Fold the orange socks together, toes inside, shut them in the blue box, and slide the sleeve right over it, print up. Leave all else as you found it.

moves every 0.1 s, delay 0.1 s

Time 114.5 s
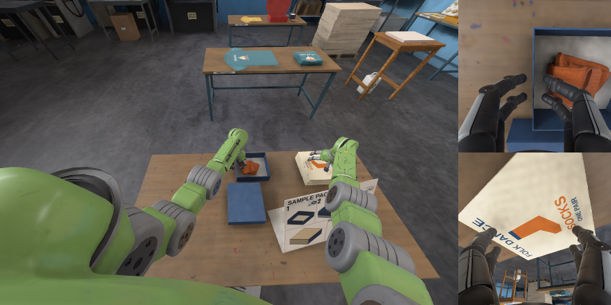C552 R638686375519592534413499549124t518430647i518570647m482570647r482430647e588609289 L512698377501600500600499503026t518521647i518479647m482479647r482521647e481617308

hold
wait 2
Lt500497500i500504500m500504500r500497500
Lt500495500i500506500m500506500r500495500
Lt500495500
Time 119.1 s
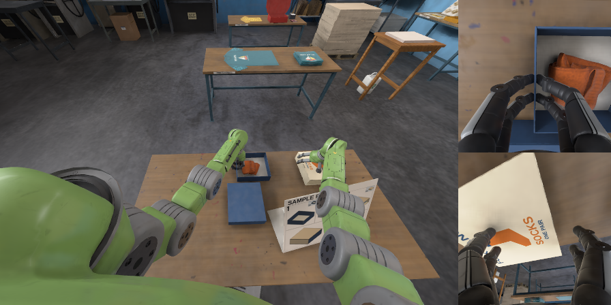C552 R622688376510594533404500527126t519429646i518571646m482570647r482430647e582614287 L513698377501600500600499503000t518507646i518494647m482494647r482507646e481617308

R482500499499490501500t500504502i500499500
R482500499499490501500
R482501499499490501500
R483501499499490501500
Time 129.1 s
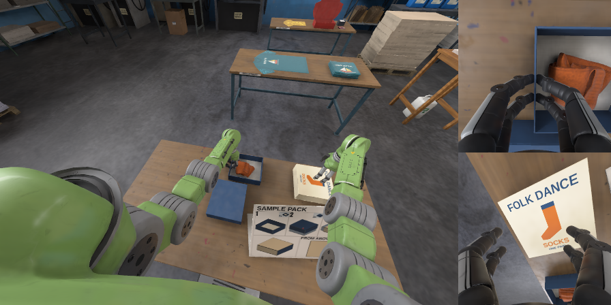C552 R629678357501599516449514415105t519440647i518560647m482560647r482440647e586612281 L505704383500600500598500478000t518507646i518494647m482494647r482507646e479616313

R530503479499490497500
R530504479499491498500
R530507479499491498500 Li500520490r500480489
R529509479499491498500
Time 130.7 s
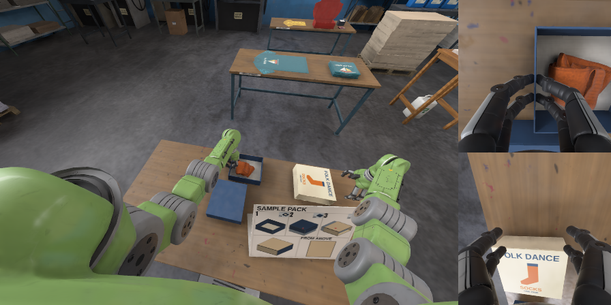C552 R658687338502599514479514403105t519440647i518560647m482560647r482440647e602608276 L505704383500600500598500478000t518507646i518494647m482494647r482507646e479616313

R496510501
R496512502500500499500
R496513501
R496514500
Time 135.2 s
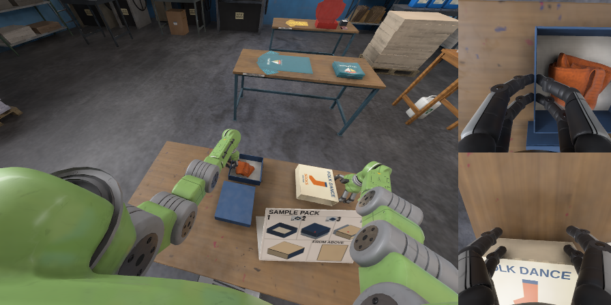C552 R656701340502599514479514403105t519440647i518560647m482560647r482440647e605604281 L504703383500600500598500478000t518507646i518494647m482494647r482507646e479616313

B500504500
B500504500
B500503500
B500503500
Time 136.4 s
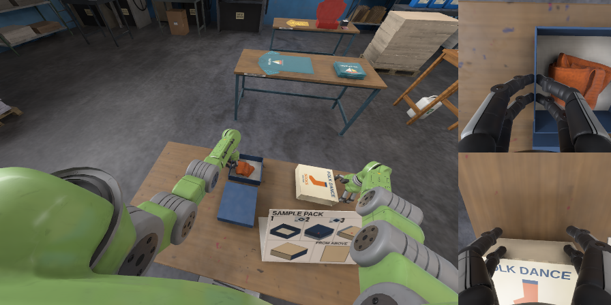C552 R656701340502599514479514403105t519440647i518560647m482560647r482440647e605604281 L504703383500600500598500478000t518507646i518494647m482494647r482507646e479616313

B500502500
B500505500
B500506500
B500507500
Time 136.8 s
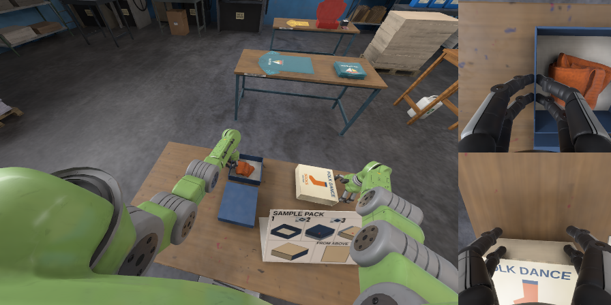C552 R655701340502599514479514403105t519440647i518560647m482560647r482440647e604604281 L504703383500600500598500478000t518507646i518494647m482494647r482507646e478616313

B500508500
B500510500
B500510500
B500510500
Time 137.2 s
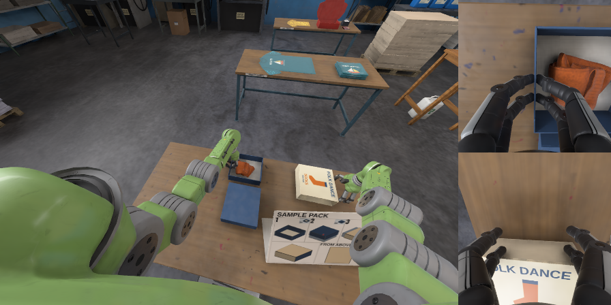C552 R656701340502599514479514403105t519440647i518560647m482560647r482440647e605604281 L504703383500600500598500478000t518507646i518494647m482494647r482507646e479616313

B500510500
B500510500
B500510500
B500509500
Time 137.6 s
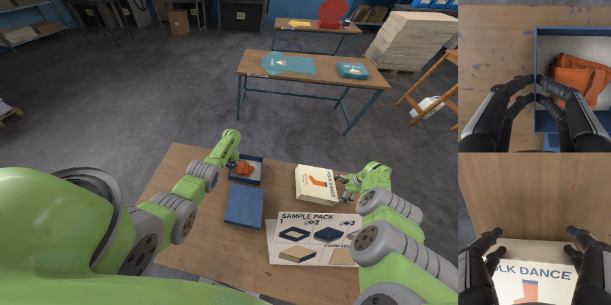C552 R656701340502599514479514403105t519440647i518560647m482560647r482440647e605604281 L505704383500600500598500478000t518507646i518494647m482494647r482507646e479616313

B500508500
B500506500
B500505500
B500504500
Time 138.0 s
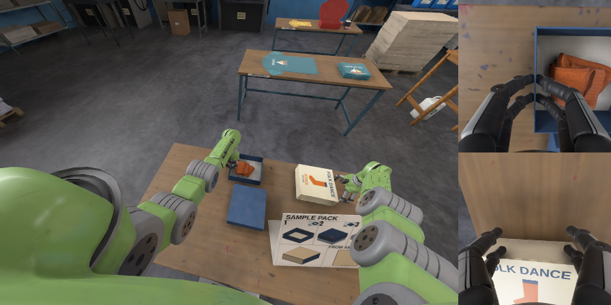C552 R656701340503599514479514403105t519440647i518560647m482560647r482440647e605604281 L505704383500600500598499478000t518507646i518494647m482494647r482507646e479616313

hold
hold
B500501500
B500503500
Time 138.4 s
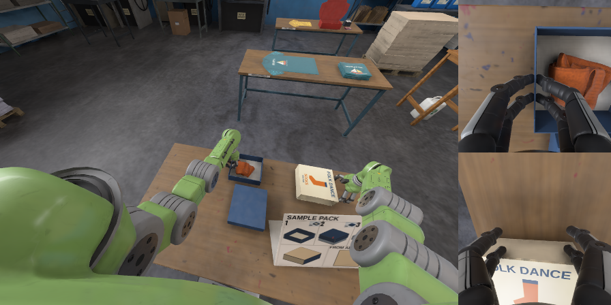C552 R656701340503599514479514403105t519440647i518560647m482560647r482440647e605604281 L505704383500600500598500478000t518507646i518494647m482494647r482507646e479616313

B500505500
B500506500
B500507500
B500509500
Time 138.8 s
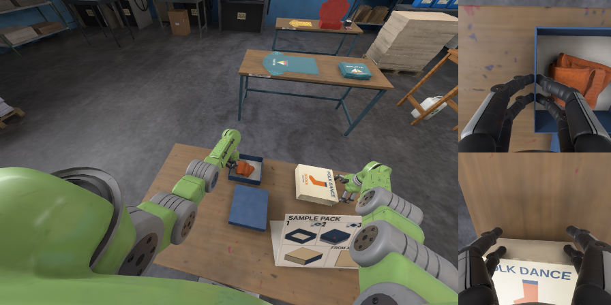C552 R656701340502599514479514403105t519440647i518560647m482560647r482440647e605604281 L504703383500600500598500478000t518507646i518494647m482494647r482507646e479616313

B500510500
B500510500
B500510500
B500510500
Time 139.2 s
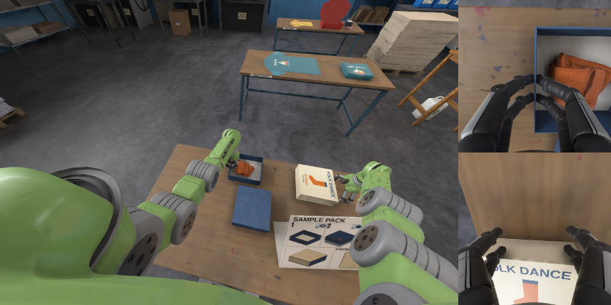C552 R656701340502599514479514403105t519440647i518560647m482560647r482440647e605604281 L505704383500600500598500478000t518507646i518494647m482494647r482507646e479616313

B500510500
B500509500
B500509500
B500508500
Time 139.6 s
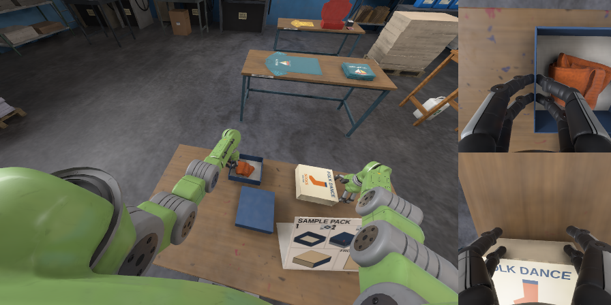C552 R656701340503599514479514403105t519440647i518560647m482560647r482440647e605604281 L505704383500600500598500478000t518507646i518494647m482494647r482507646e479616313

B500506500
B500505500
hold
B500502500
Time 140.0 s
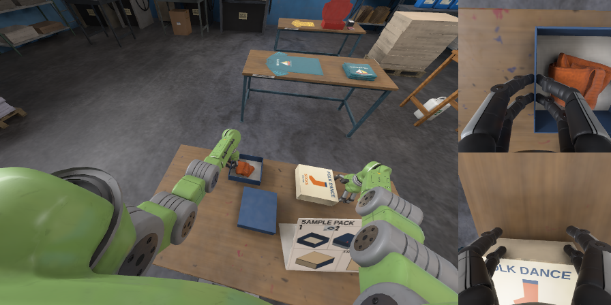C552 R656701340503599514479514403105t519440647i518560647m482560647r482440647e605604281 L505704383500600500598500478000t518507646i518494647m482494647r482507646e479616313

hold
B500502500
B500503500
B500505500
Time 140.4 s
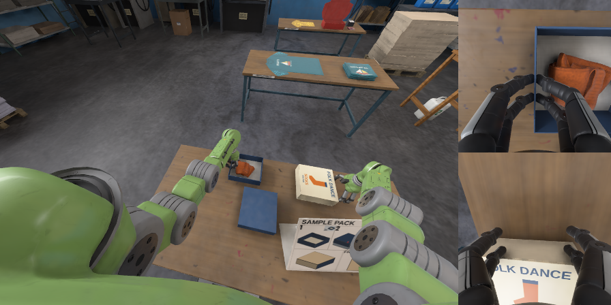C552 R656701340502599514479514403105t519440647i518560647m482560647r482440647e605604281 L504703383500600500598500478000t518507646i518494647m482494647r482507646e478616313

B500506500
B500508500
B500509500
B500509500
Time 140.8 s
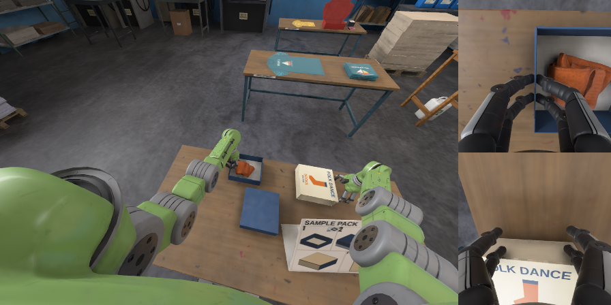C552 R656701340502599514479514403105t519440647i518560647m482560647r482440647e605604281 L504704383500600500598500478000t518507646i518494647m482494647r482507646e479616313

B500509500
B500510500
B500511500
B500510500
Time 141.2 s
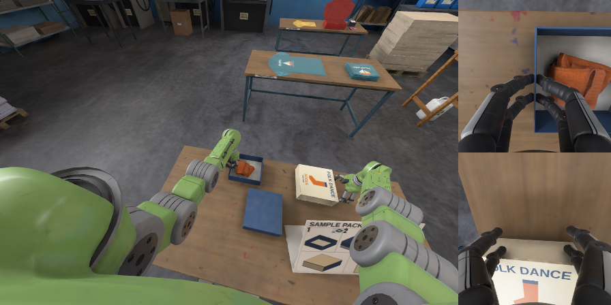C552 R656701340502599514479514403105t519440647i518560647m482560647r482440647e605604281 L504703383500600500598500478000t518507646i518494647m482494647r482507646e479616313

B500509500
B500509500
B500508500
B500506500
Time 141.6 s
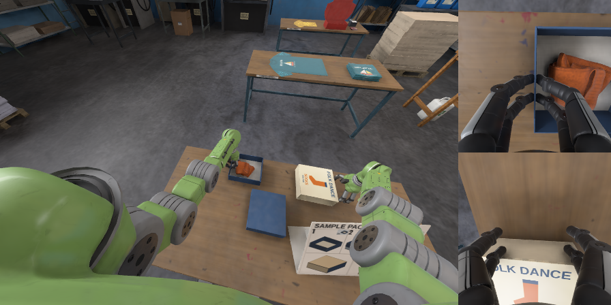C552 R656701340502599514479514403105t519440647i518560647m482560647r482440647e605604281 L505704383500600500598500478000t518507646i518494647m482494647r482507646e479616313

B500504500
B500503500
hold
B500501500
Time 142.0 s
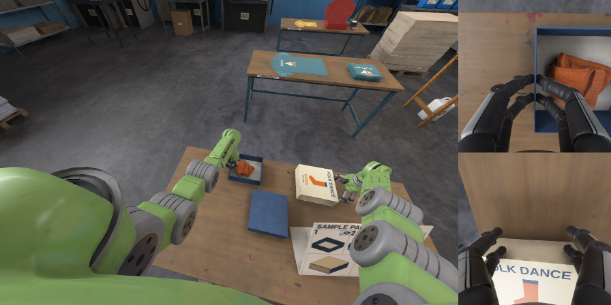C552 R656701340503599514479514403105t519440647i518560647m482560647r482440647e605604281 L505704383500600500598500478000t518507646i518494647m482494647r482507646e479616313

B500502500
B500504499
B500505499
B500506500
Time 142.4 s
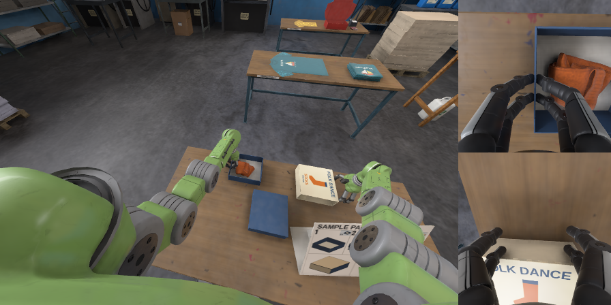C552 R656701340502599514479514403105t519440647i518560647m482560647r482440647e604604281 L504703383500600500598500478000t518507646i518494647m482494647r482507646e478616313

B500508501
B500509500
B500510500
B500510500
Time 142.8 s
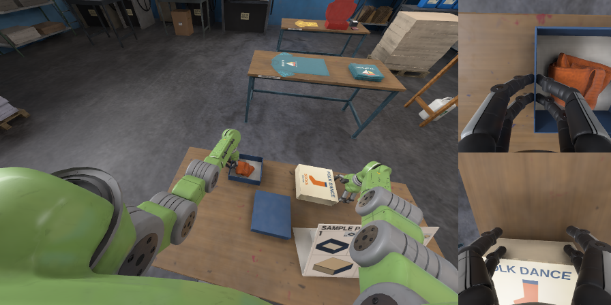C552 R656701340502599514479514403105t519440647i518560647m482560647r482440647e605604281 L504704383500600500598500478000t518507646i518494647m482494647r482507646e479616313

B500510500
B500510500
B500510500
B500509500
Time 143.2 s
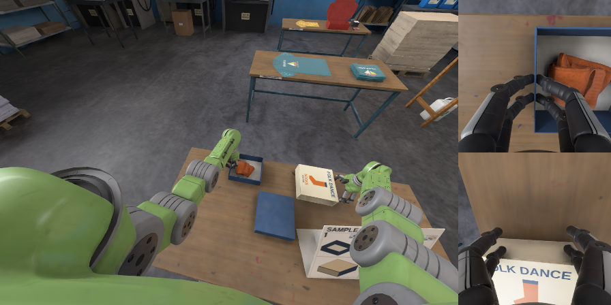C552 R656701340502599514479514403105t519440647i518560647m482560647r482440647e605604281 L505703383500600500598500478000t518507646i518494647m482494647r482507646e479616313

B500508500
B500507500
B500506500
B500505500
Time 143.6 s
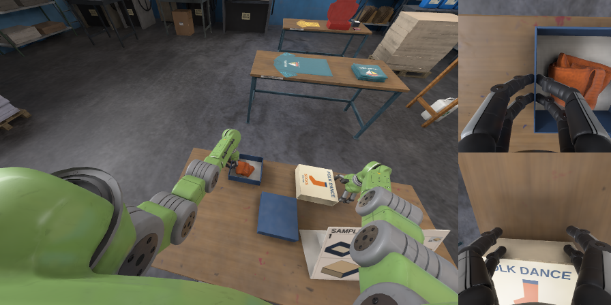C552 R656701340503599514479514403105t519440647i518560647m482560647r482440647e605604281 L505704383500600500598500478000t518507646i518494647m482494647r482507646e479616313

hold
hold
B500501500
B500503500
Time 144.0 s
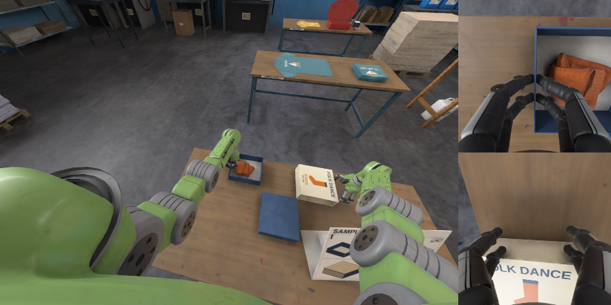C552 R656701340503599514479514403105t519440647i518560647m482560647r482440647e605604281 L505704383500600500598500478000t518507646i518494647m482494647r482507646e479616313

B500504500
B500505500
B500507500
B500508500
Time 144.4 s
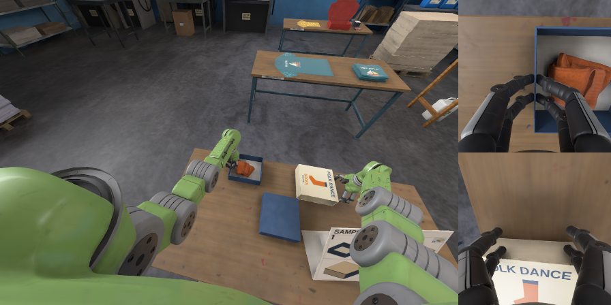C552 R656701340502599514479514403105t519440647i518560647m482560647r482440647e605604281 L504703383500600500598500478000t518507646i518494647m482494647r482507646e479616313

B500509500
B500510500
B500510500
B500510500
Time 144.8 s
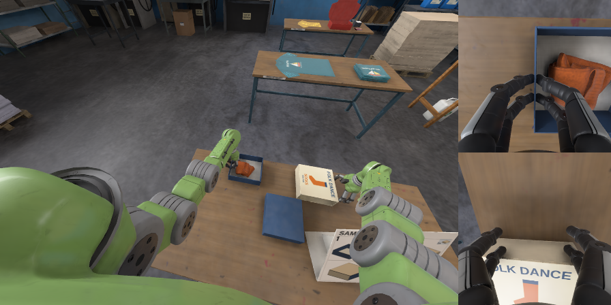C552 R656701340502599514479514403105t519440647i518560647m482560647r482440647e605604281 L504703383500600500598500478000t518507646i518494647m482494647r482507646e479616313

B500510500
B500510500
B500509500
B500508500
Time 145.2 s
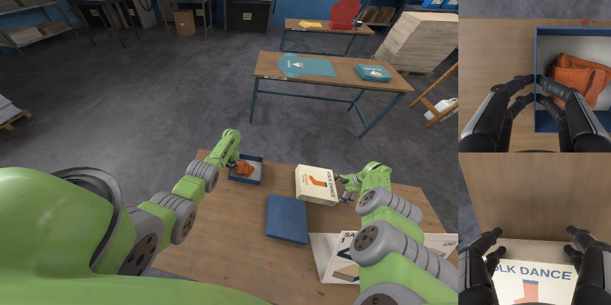C552 R656701340502599514479514403105t519440647i518560647m482560647r482440647e605604281 L505704383500600500598500478000t518507646i518494647m482494647r482507646e479616313

B500507500
B500506500
B500505500
hold
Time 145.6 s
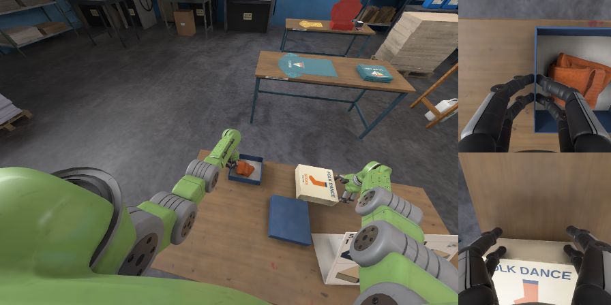C552 R656701340503599514479514403105t519440647i518560647m482560647r482440647e605604281 L505704383500600500598500478000t518507646i518494647m482494647r482507646e479616313

hold
hold
hold
hold
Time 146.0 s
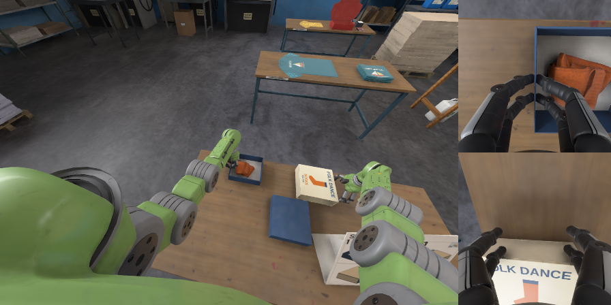C552 R656701340503599514479514403105t519440647i518560647m482560647r482440647e605604281 L505704383500600500598500478000t518507646i518494647m482494647r482507646e479616313

hold
hold
R495497498e497506498 L498499497500502500500
R494497499e493513496 L497499494500504500500
R492498499 L496499491500507500500
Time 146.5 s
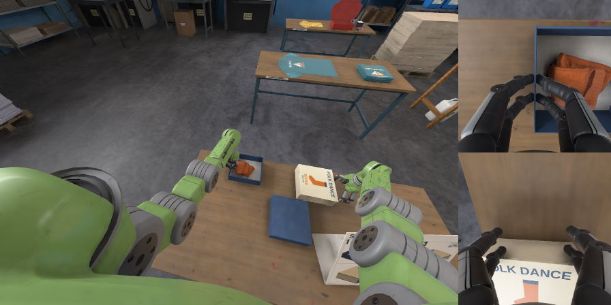C552 R656701340502599514479514403105t519440647i518560647m482560647r482440647e604605280 L504704383500600500597500477000t518507646i518494647m482494647r482507646e479616313

R490498500 L496499488500509500500
R488498501 L496498487500511500500
R487498502 L496498487500513500500
R488498502 L496499488499513500500
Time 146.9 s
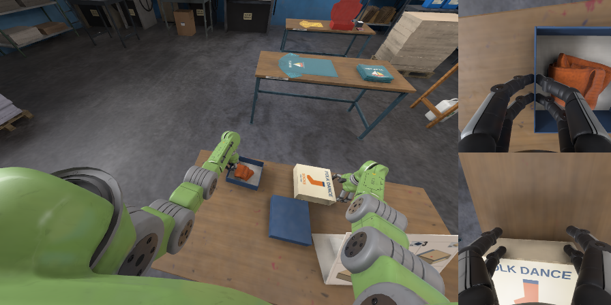C552 R653701341502599514479514403105t519440647i518560647m482560647r482440647e600612279 L503703379500600500594500467000t518507646i518494647m482494647r482507646e477620308

R488498502 L497500489499513500500
R488497502 L499499491500513500500
R488498502 L501499491500513500500
R488499502 L502499491500513500500
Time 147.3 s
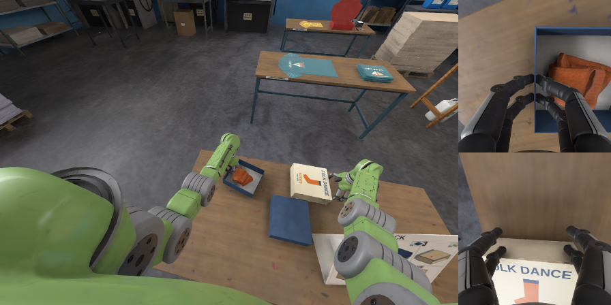C552 R648701343503599514479514403105t519440647i518560647m482560647r482440647e596616277 L503703374500600500585500447000t518507646i518494647m482494647r482507646e476622303

R488499502500499500500 L503499491500512500500
R488499502 L504499492500512499500
R489499503 L505500491499513500500
R489499503 L506499491499513500500
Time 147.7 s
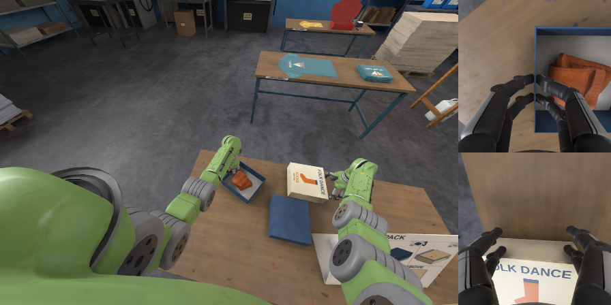C552 R644701344502599514480514403105t519440647i518560647m482560647r482440647e593618277 L504703371500600500575500434000t518507646i518494647m482494647r482507646e476624300

R489498503 L506499491500513500500
R488499503 L506499490500513500500
R488499503 L506499489500513500500
R489498503 L505499489500513500500
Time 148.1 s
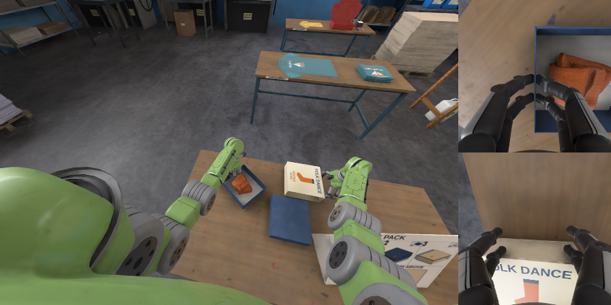C552 R639701346502599513480514403105t519440647i518560647m482560647r482440647e591620277 L508703367499600500559500419000t518507646i518494647m482494647r482507646e476625297

R489498502500499500500 L505499490500512500500
R488499503 L506500489499512500500
R489499503 L507500488499513500500
R489499503 L507499487500513499500
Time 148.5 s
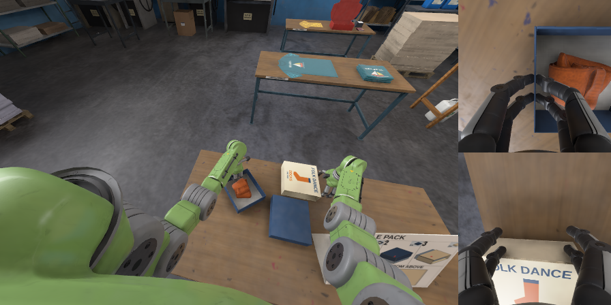C552 R635701348502599513481514403105t519440647i518560647m482560647r482440647e588621277 L511703363499600500543500409000t518507646i518494647m482494647r482507646e477626294

R489499502 L507499486500513499500
R488499502500499500500 L508499486500513500500
R489498503 L508499486500513500500
R489498503 L507499486500513500500
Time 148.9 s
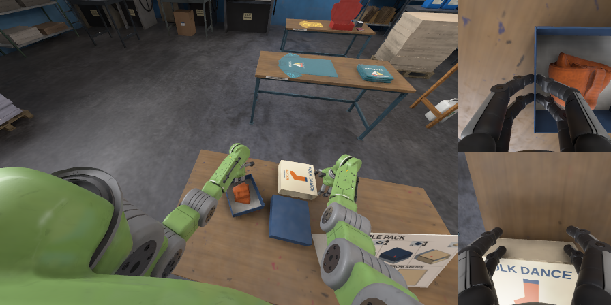C552 R630701349502599513481513403105t519440647i518560647m482560647r482440647e586623277 L514703357500600500524500403000t518507646i518494647m482494647r482507646e477628290

R488499503 L507499485500513500500
R488499503 L507500483499512500500
R489498503501499500500 L506500481499512500500
R490498502 L505500480500512500500
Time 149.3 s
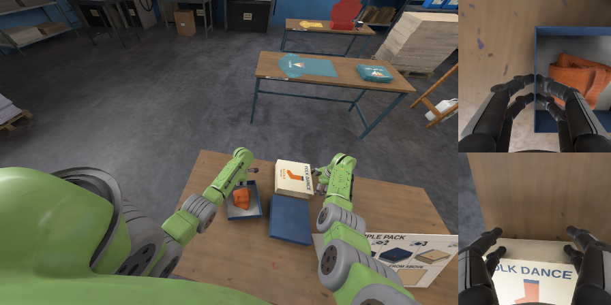C552 R626701351502599513481513403105t519440647i518560647m482560647r482440647e583623277 L518703351500600500505500400000t518507646i518494647m482494647r482507646e477629286

R490499502 L504499481500510500500
R493499501 L503499484500507500500
R495499501 L502499489500505500500
L500500494499503500500
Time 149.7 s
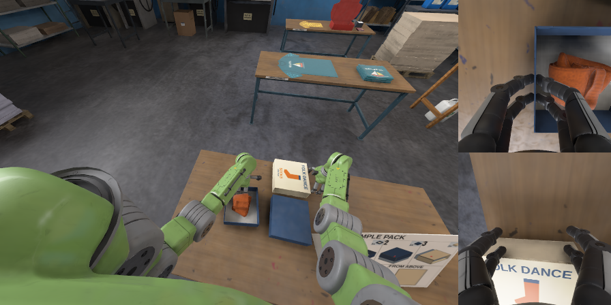C552 R623701352502599514482514403105t519440647i518560647m482560647r482440647e582624277 L520703343499600500490500400000t518507646i518494647m482494647r482507646e475630281

hold
hold
hold
Lt500490495i500516492m500514493r500485492
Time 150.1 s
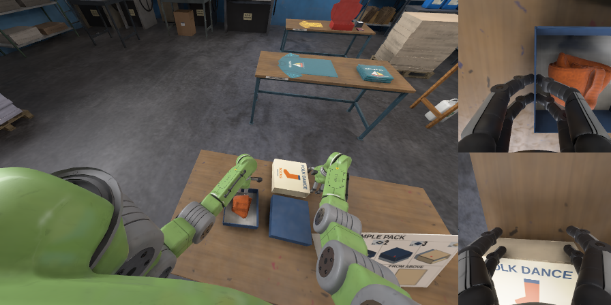C552 R622701353502599514482514403105t519440647i518560647m482560647r482440647e581624277 L521704342499600499488499401000t518507646i518494647m482494647r482507646e475631280

Lt500497499i500506498m500505498r500495498
Lt500501500i500499500m500499500r500501500
Lt500501500i500499500m500499500r500501500
Lt500502500i500498500m500498500r500501500
Li500498500m500498500r500502500
Lt500505499i500493499m500493499r500505499
Lt500511500i500488500m500488500r500511500
Lt500509500i500490500r500509500
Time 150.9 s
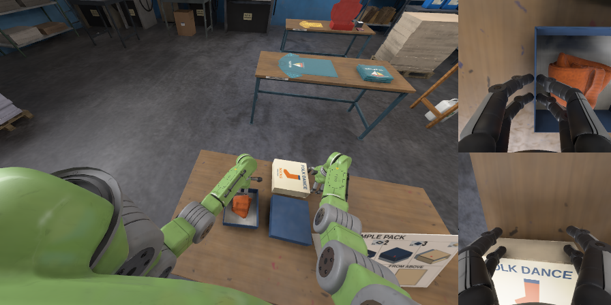C552 R622701353502599514482514403105t519440647i518560647m482560647r482440647e581624277 L521704342499600499488499401005t518510646i518490647m482490647r482511646e475631280

Li500494500m500493500
hold
Lt500501500
hold
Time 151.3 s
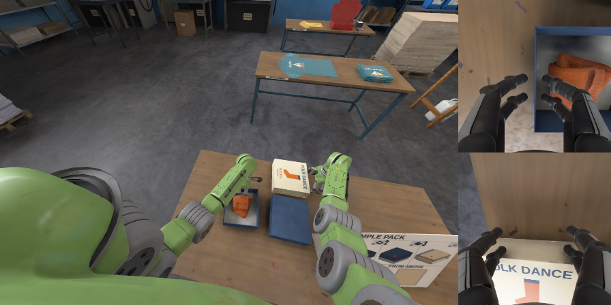C552 R622701353502599514482514403105t519440647i518560647m482560647r482440647e581624277 L521704342499600499488499401024t518520646i518480647m482480647r482520646e475631280

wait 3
L499495499
L500491499
L500486499
L499481499e500499500
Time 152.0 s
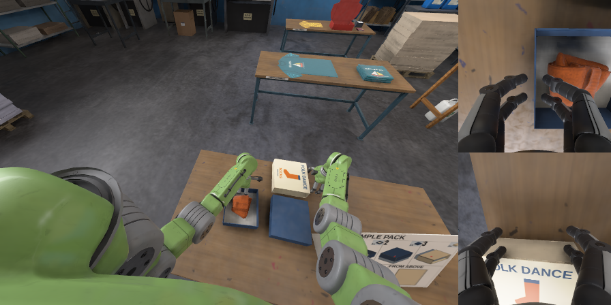C552 R622701353502599514482514403105t519440647i518560647m482560647r482440647e581624277 L521701342499600500488499401024t518520646i518480647m482480647r482520646e475630280

L498478499500499500500
L498477500500497500500
L495477499500494500500
L491478498500492500500
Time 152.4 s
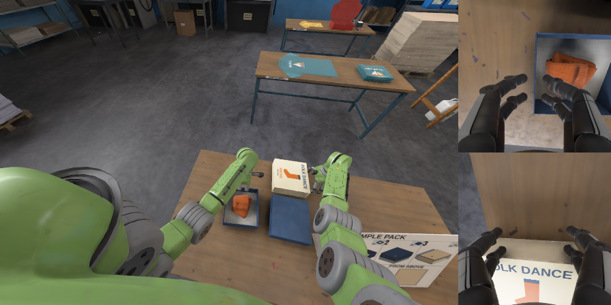C552 R622700353502599514482514403105t519440647i518560647m482560647r482440647e581625277 L520691342500600500491500400024t518520646i518480647m482480647r482520646e475628279

L487480498500492500500
L486483498500492500500
L488488499500494500500
L492492499500496500500
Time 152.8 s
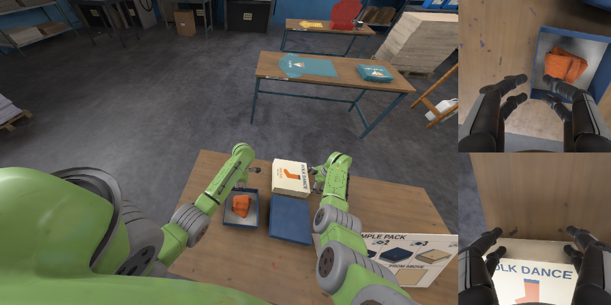C552 R622700353502599514482514403105t519440647i518560647m482560647r482440647e582624277 L515683342500600501503501400024t518520646i518480647m482480647r482520646e472626277

L496496499
L498498499
hold
hold
R496499500 L496499501500498500500
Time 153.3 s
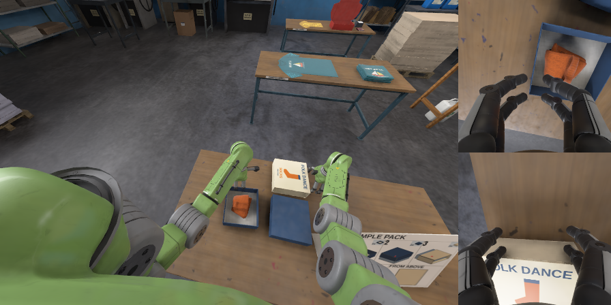C552 R622700353502599514482514403105t519440647i518560647m482560647r482440647e581624277 L514682341500600500505500400024t518520646i518480647m482480647r482520646e471625276

R493499502 L492498503500495500500
R490499504500499500500 L488497505500491500500
R486499505 L484496507500488500500
R483499506500499500500 L480495509500486500500
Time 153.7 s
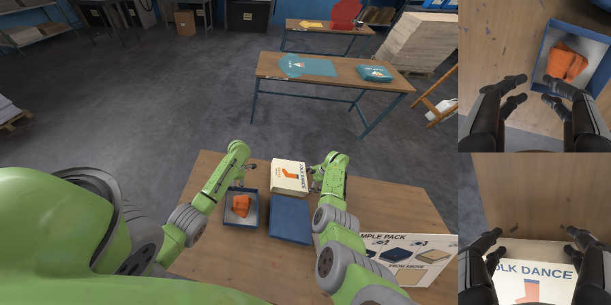C552 R620700354502599514483514403105t519440647i518560647m482560647r482440647e580625278 L511681343500600500512500401024t518520646i518480647m482480647r482520646e470625277

R482499507500499500500 L479495509499484500500
R481499507500499500500 L480495509500484500500
R482499507500499500500 L480496509500484500500
R482499506500499500500 L481496509500484500500
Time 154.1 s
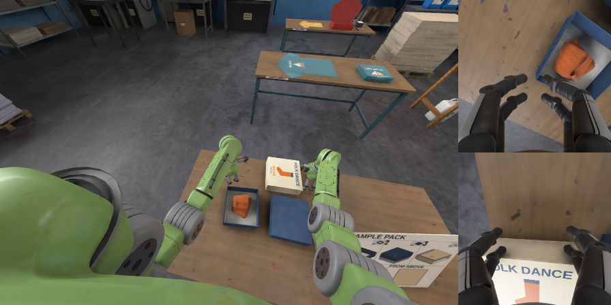C552 R612700357502599514484514402105t519440647i518560647m482560647r482440647e578625279 L502679348500600500537500407024t518520646i518480647m482480647r482520646e469623278

R482499506500499500500 L482496510500484500500
R481498506500498500500 L482497510500483501500
R481498505 L482497509500483501500
R480499504500499500500 L483498509500484500500
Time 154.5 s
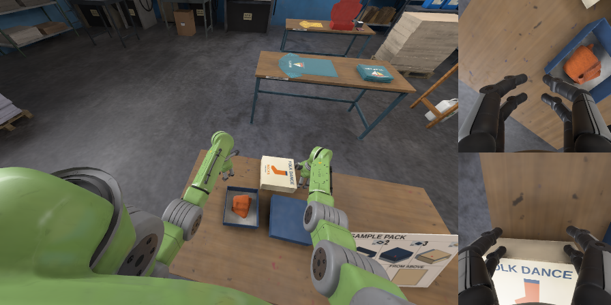C552 R604700360502599514486514402105t519440647i518560647m482560647r482440647e574625280 L494678352500600499559499420024t518520646i518480647m482480647r482520646e467621280

R481500504 L485499509499484500500
R481500504e496498503 L485499509498483501500e499499512
R481499503 L485499509498483501500
R480499502500499500500 L485500510497483501500
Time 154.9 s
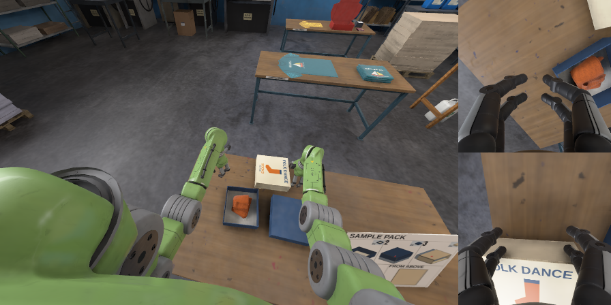C552 R596701363501599514487514402105t519440647i518560647m482560647r482440647e571626281 L488678357500600497578498437024t518520646i518480647m482480647r482520646e466620283

R481499502 L485500510497483501500
R481500502 L486499509497483500500
R481499502 L486499509498483500500
R480499502 L486499509498483501500
